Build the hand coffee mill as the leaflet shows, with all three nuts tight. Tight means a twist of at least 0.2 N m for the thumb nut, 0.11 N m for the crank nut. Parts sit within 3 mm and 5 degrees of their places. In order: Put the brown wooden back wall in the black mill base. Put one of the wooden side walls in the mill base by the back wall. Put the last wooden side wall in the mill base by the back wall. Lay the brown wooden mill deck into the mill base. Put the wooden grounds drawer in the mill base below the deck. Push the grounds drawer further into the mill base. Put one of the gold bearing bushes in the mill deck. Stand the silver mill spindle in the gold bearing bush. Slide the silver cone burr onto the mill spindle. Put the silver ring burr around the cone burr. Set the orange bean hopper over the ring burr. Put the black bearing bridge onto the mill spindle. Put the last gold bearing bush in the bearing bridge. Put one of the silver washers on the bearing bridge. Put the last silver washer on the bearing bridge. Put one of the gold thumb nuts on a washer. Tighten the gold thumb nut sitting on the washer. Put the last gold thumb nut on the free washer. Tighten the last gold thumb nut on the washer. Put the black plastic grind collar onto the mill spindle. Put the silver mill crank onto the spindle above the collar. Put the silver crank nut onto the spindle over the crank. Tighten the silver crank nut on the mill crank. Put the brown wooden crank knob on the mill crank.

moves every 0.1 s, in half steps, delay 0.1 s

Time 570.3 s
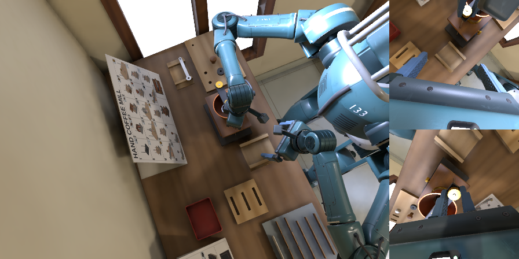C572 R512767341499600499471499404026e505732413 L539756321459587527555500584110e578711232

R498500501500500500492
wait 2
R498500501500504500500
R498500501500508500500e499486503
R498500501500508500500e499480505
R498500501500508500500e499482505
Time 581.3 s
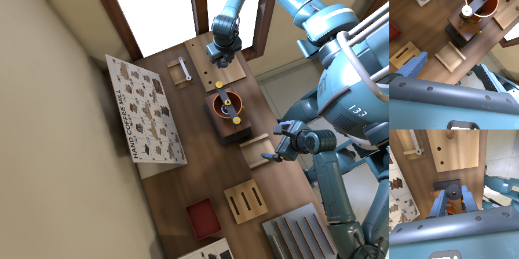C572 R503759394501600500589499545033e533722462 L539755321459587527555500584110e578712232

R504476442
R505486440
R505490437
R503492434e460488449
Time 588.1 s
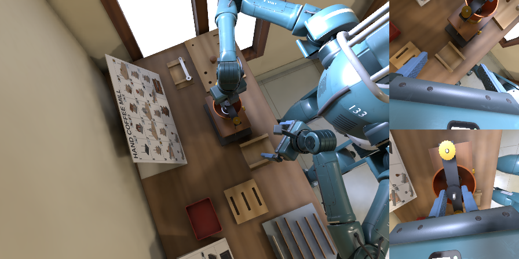C572 R506764359501600500589499545033e510720433 L539755321459587527555500584110e578712232

hold
R499502498498500501514
R499502498498500501509
hold
hold
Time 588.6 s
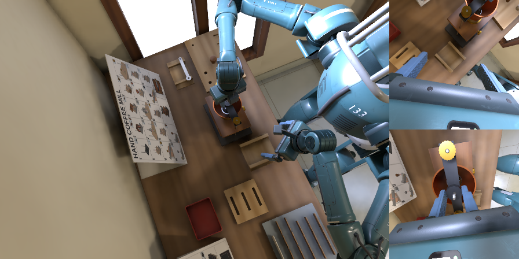C572 R505764359501600500589499545033e510720433 L539755321459587527555500584110e578712232

hold
R500502500
hold
hold
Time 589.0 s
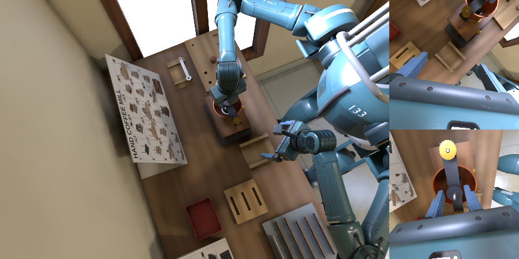C572 R505764359501600500589499545042e510721433 L539755321459587527555500584110e579712232

hold
R499494503
R499488503
R501482502
R499474503
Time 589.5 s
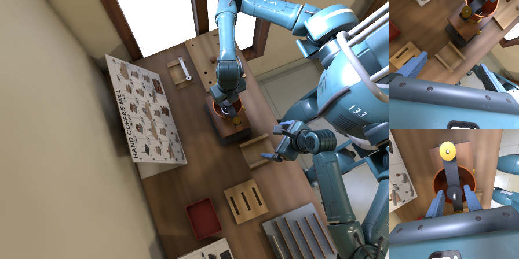C572 R505763359501600500589499545042e510720433 L539755321459587527555500584110e578712232

R496466509
R493464516
R479474528
R466486540500504500500
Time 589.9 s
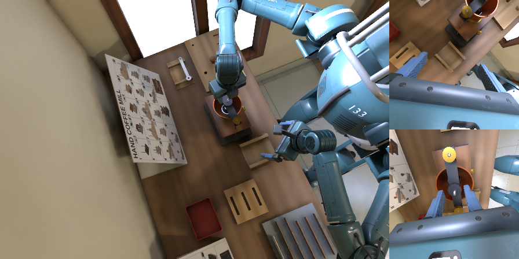C572 R505756361501600500589499545042e511718434 L539755321459587527555500584110e578712232

R454500552502506499500
R447510560502506499500
R448514562500508500500
R450514561500508500500
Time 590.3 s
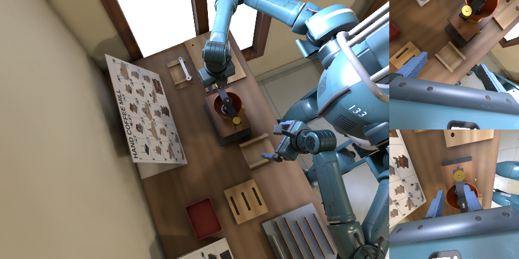C572 R495756372502600500591498542042e515719442 L539755321459587527555500584110e579712232

R452520557500506500500
R455528554500504500497
R459540549
R460550543501500502497e515508519
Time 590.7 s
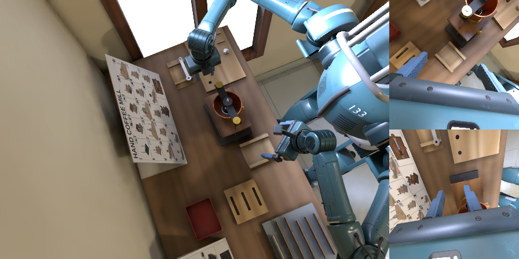C572 R485760384502600499593498538040e520721449 L539755321459587527555500584110e579712232

R460556543
R460558543
R460560543
R463558540500502500497
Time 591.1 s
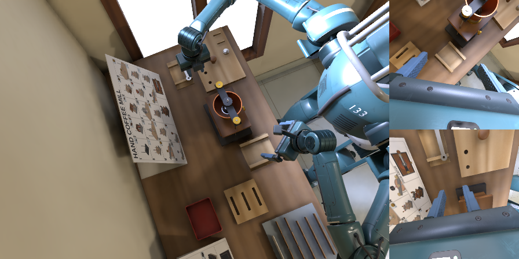C572 R476772394502600500593498538037e522724452 L539755321459587527555500584110e578712232

R466556538
R471556535
R482556524
R489556513
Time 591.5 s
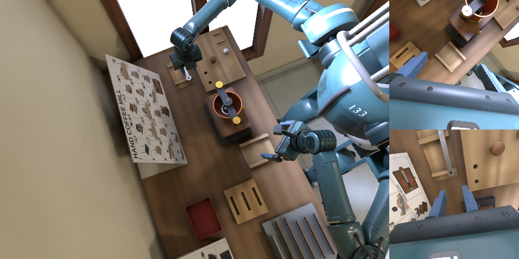C572 R468785402502600500593498537034e523727453 L539755321459587527555500584110e578712232

R492556507
R496554505
R498546504
R498536504
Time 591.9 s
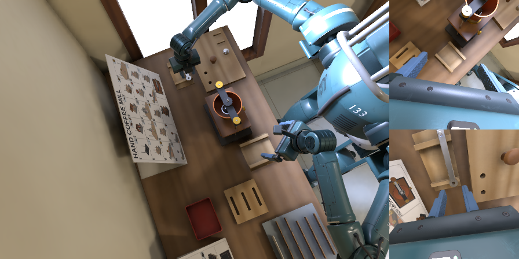C572 R467797405502600500593498537034e523731452 L539755321459587527555500584110e578712232

R498528504
R498524501
R500518500
R497510499
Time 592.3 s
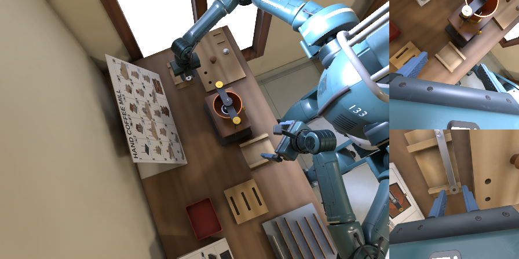C572 R466804405502600500593498537034e523733452 L539755321459587527555500584110e578712232

hold
R500502500
hold
hold
